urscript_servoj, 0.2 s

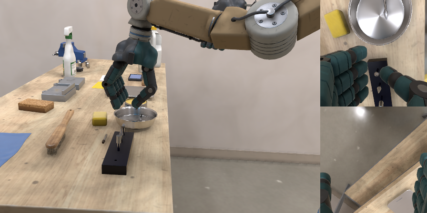R joints 65 -10 56 5 -116 -63, 624 23 275, 0 0 -100, 0 100 0, 156, tips 0 -96 181, 43 93 184, 14 93 184, -14 93 184, -43 93 184. L joints 33 42 62 -144 90 -152, 602 544 131, 16 6 -99, -79 -60 -16, 21, tips 0 25 180, 43 -22 184, 14 -22 184, -14 -22 184, -43 -22 184. Torso joints 718. Camera -35 1062 388, 66 -68 -32, -70 -71 6
servoj([1.1420, -0.1677, 0.9801, 0.0945, -2.0321, -1.1015]) # right
rq_move(0) # right
set_thumb([0.000, -0.096, 0.181]) # right
set_index([0.043, 0.093, 0.184]) # right
set_middle([0.014, 0.093, 0.184]) # right
set_ring([-0.014, 0.093, 0.184]) # right
set_little([-0.043, 0.093, 0.184]) # right
servoj([0.5741, 0.7294, 1.0866, -2.5174, 1.5771, -2.6515]) # left
rq_move(220) # left
set_thumb([0.000, 0.025, 0.180]) # left
set_index([0.043, -0.022, 0.184]) # left
set_middle([0.014, -0.022, 0.184]) # left
set_ring([-0.014, -0.022, 0.184]) # left
set_little([-0.043, -0.022, 0.184]) # left
set_torso([0.718])

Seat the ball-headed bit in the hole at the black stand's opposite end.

servoj([1.1426, -0.1676, 0.9787, 0.0947, -2.0315, -1.1014]) # right
servoj([0.5666, 0.7371, 1.0529, -2.5875, 1.5838, -2.7788]) # left
rq_move(219) # left
set_thumb([0.000, 0.026, 0.180]) # left
set_middle([0.014, -0.023, 0.184]) # left
